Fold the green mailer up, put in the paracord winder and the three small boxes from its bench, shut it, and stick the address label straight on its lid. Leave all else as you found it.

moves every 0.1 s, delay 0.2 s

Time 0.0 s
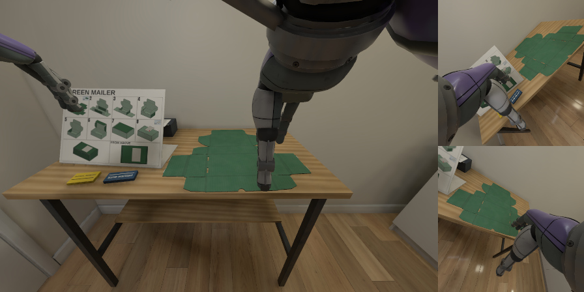C529 R517528295500600500526500597096t515488623i521606624m504606625r487607622e581505268 L427516306500600500475500403096t515512623i521394624m504394625r487393622e378521252 E515528

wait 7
B503498502
B509494506
B519487513
B529481519
B538475525
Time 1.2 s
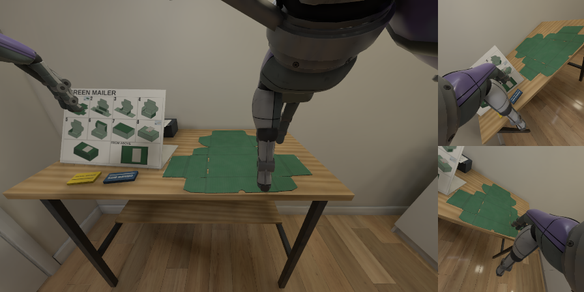C529 R517528295500600500526500597096t515488623i521606624m504606625r487607622e581505267 L427516306500600500474500403096t515512623i521394624m504394625r487393622e377521252 E515528

B545471529
B550468532
B554466535
B555466536
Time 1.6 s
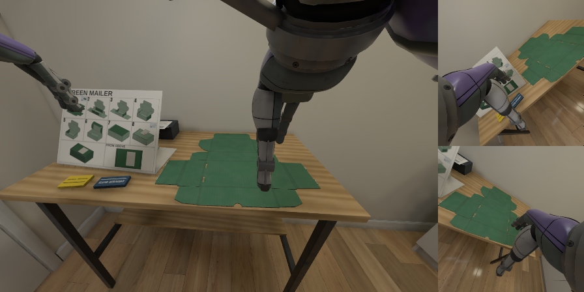C529 R517528295500600500526500597096t515488623i521606624m504606625r487607622e580505265 L427516306500600500474500403096t515512623i521394624m504394625r487393622e376521252 E515528

B555466536
B553467534
B549469532
B541474527
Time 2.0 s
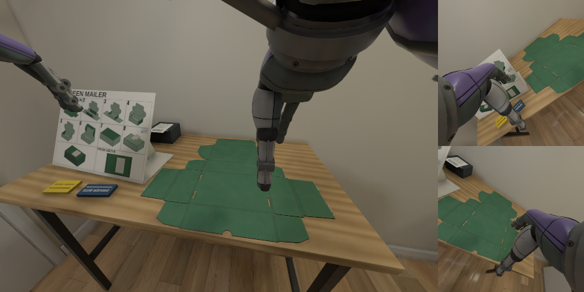C529 R517528295500600500526500597096t515488623i521606624m504606625r487607622e580505264 L427516306500600500475500403096t515512623i521394624m504394625r487393622e376521251 E515528

B534479523
B525484517
B515490510
hold
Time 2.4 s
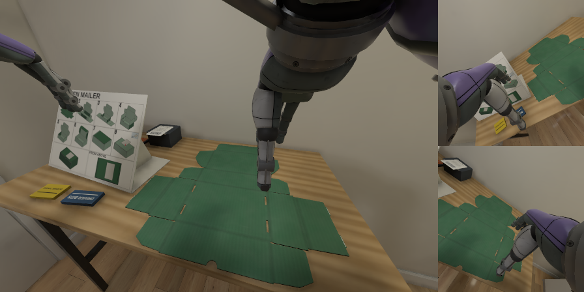C529 R517528295500600500526500597096t515488623i521606624m504606625r487607622e580505266 L427516306500600500475500403096t515512623i521394624m504394625r487393622e376521251 E515528

hold
hold
hold
hold
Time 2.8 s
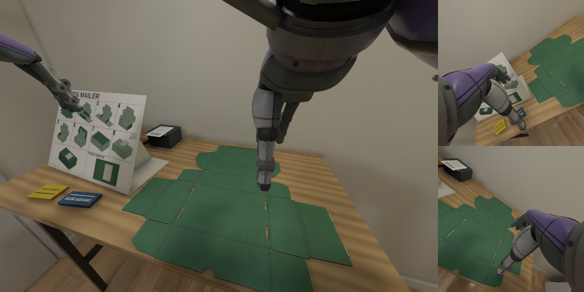C529 R517528295500600500526500597096t515488623i521606624m504606625r487607622e582505268 L427516306500600500475500403096t515512623i521394624m504394625r487393622e378521252 E515528

hold
hold
hold
hold
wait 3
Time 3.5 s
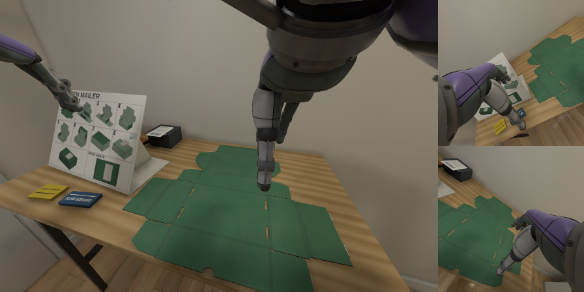C529 R517528295500600500526500597096t515488623i521606624m504606625r487607622e581505268 L427516306500600500475500403096t515512623i521394624m504394625r487393622e378521252 E515528

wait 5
R509505498501496500500e514501492 L516509502500507500500
R519509497501493500500e528502482 L531517505500514500500
R525511496502492500500e534503476 L539521507500517500500
R524511496502491500500e533505475 L539521507500517500500
R523511495502491500500 L539522506500517499500
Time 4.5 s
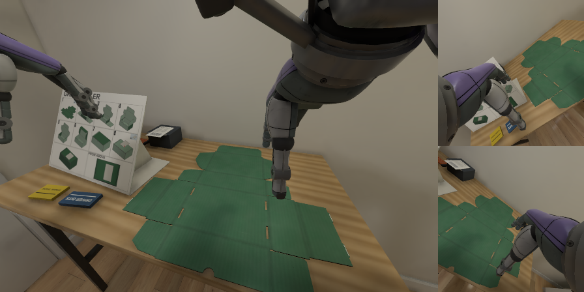C529 R522531294500600501519499598096t515488623i521606624m504606625r487607622e587505264 L435521308500600500463500407096t515512623i521394624m504394625r487393622e378520252 E515528

R523512495501491500500 L539522506500517499500
R523512496501491500500 L539522507500517499500
R523511496502491500500 L539521508500517499500
R524510495502492500500 L538521507500517499500
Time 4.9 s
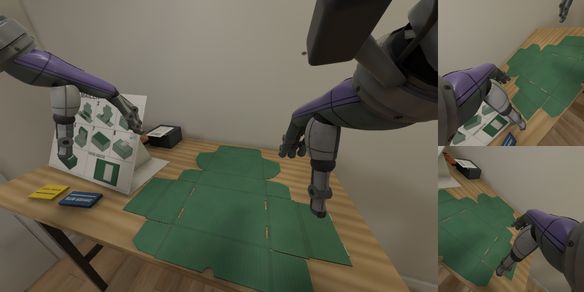C529 R531536293500600504506496600096t515488623i521606624m504606625r487607622e600510255 L451530310499600500441499419096t515512623i521394624m504394625r487393622e380515254 E515528

R525511495502491500500 L539521507500517499500
R523511495501491500500 L538521507501517499500
R523512495501491500500 L539521507501518499500
R524511495501491500500 L540521507500518499500
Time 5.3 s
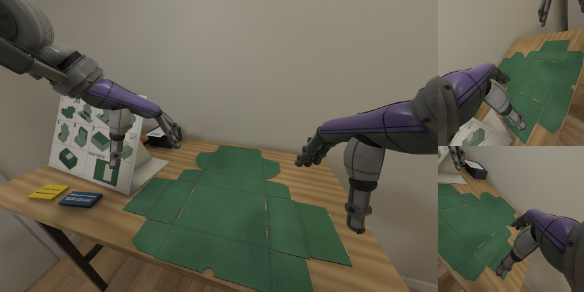C529 R541540291499600507493493600096t515488623i521606624m504606625r487607622e610519245 L467539313499600499424499435096t515512623i521394624m504394625r487393622e385506259 E515528

R523510496502492500500 L537519507500516499500
R515507498 L524513505500510499500
hold
R500500500500500500500
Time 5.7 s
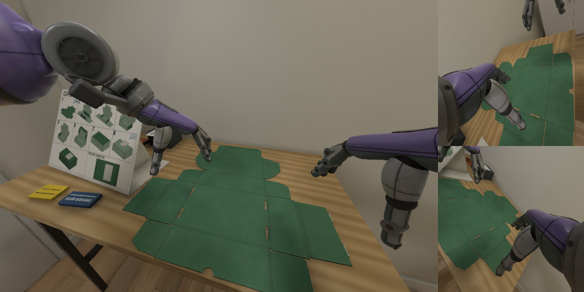C529 R550544289499600509482491598096t515488623i521606624m504606625r487607622e618527231 L482547316499600499411499455096t515512623i521394624m504394625r487393622e394498269 E515528

hold
hold
R500500500
hold
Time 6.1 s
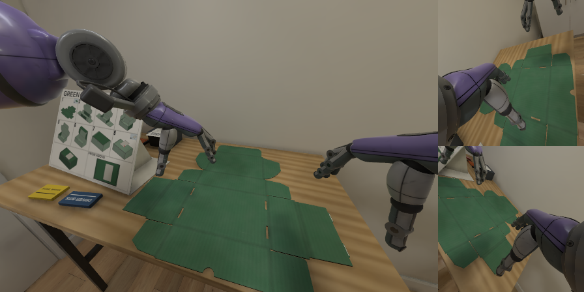C529 R551545289499600509481491598096t515488623i521606624m504606625r487607622e619528229 L483547316500600499410500456096t515512623i521394624m504394625r487393622e396498271 E515528

hold
R500501500e500499499 L500501500e499498501
hold
Re500495496 Le500494500
Re501494495 Le500492500
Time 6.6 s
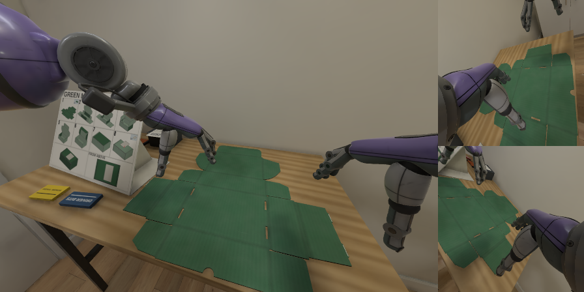C529 R551546289499600509481491598096t515488623i521606624m504606625r487607622e619529229 L483549317500600499410500456096t515512623i521394624m504394625r487393622e396499271 E515528

Re501493495 Le500489501
Re500493495 Le500489501
Re501492494 Le501489501
Re501491494 Le501488501
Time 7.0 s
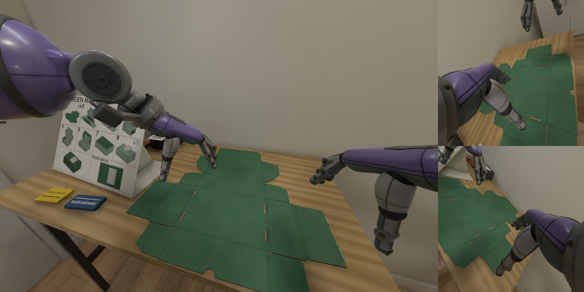C529 R551550291499600509481491598096t515488623i521606624m504606625r487607622e619531229 L483553318500600499410500456096t515512623i521394624m504394625r487393622e396500273 E515528

Re500491494 Le501487501
Re500490493 Le501485502
R500501500e500489493 Le502484502
Re500488493 L500501500e502483502
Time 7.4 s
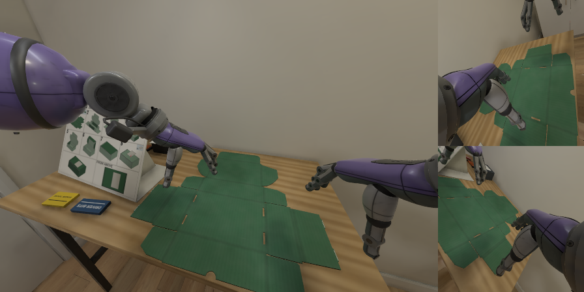C529 R552557292499600509481491598096t515488623i521606624m504606625r487607622e620534228 L483559319500600499410500456096t515512623i521394624m504394625r487393622e397502274 E515528

Re500488493 Le503483503
Re500487493 Le503482503
Re500487494 Le503482503
Re500488494 Le503483504
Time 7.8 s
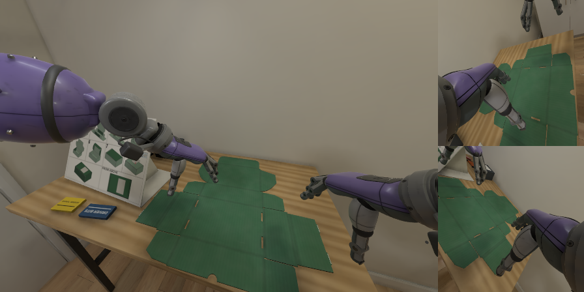C529 R552565294499600509481491598096t515488623i521606624m504606625r487607622e621537227 L484568321500600499410500456096t515512623i521394624m504394625r487393622e398503277 E515528

Re500487494 Le504482504
Re499487494 Le505482505
R500501500e499487495 L500501500e505482505
Re499486495 Le506481505
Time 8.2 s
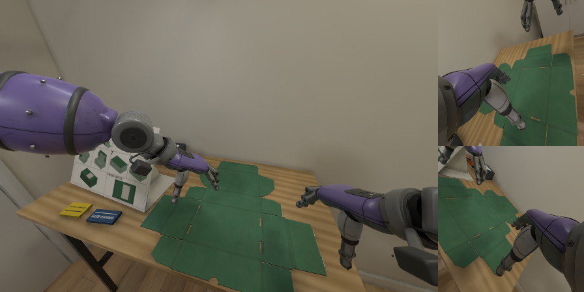C529 R553574296499600509481491598096t515488623i521606624m504606625r487607622e621541227 L485577323500600499410500456096t515512623i521394624m504394625r487393622e400504281 E515528

Re499486495 Le507481505
Re499487495 Le507482505
Re498487496 Le507483506
Re498486496 Le508481506
